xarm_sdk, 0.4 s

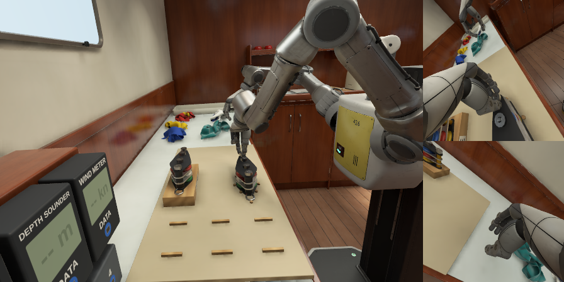R 500 -424 975, 0 0 -100, 100 0 0, 35, tips 14 25 134, 26 76 135, 7 76 135, -11 44 71. L 501 -72 919, 1 0 -100, -17 99 0, 17, tips 15 -32 135, 26 -64 135, 7 -65 135, -11 -47 60. Base. Camera 593 818 1269, 3 -95 -32, -100 -1 -6
right.set_servo_cartesian([500.3, -424.1, 975.3, 180.0, 0.1, 90.1])
right.set_gripper_position(286)
right.move_thumb(14.3, 24.9, 134.5)
right.move_index(25.7, 76.2, 135.2)
right.move_middle(6.7, 75.9, 135.4)
right.move_ring(-10.9, 43.7, 71.3)
left.set_servo_cartesian([500.5, -72.0, 918.7, -180.0, 0.6, -170.4])
left.set_gripper_position(139)
left.move_thumb(15.4, -31.7, 134.8)
left.move_index(25.9, -64.5, 134.9)
left.move_middle(6.9, -65.2, 134.8)
left.move_ring(-11.0, -46.7, 60.1)
base.move(0.0, 0.0, 0.0)

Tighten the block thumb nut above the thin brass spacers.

right.set_servo_cartesian([501.3, -424.2, 974.7, 180.0, 0.0, 90.1])
right.set_gripper_position(285)
right.move_thumb(14.3, 24.7, 134.4)
right.move_index(25.7, 76.7, 135.4)
right.move_middle(6.8, 75.8, 135.8)
right.move_ring(-10.9, 43.7, 71.0)
left.set_servo_cartesian([499.8, -71.2, 918.5, -180.0, -0.1, -222.8])
left.set_gripper_position(13)
left.move_thumb(16.6, -49.9, 129.5)
left.move_index(24.8, -58.9, 133.0)
left.move_middle(6.9, -60.8, 132.7)
left.move_ring(-11.0, -46.9, 60.2)
base.move(-0.1, -0.2, 0.0)
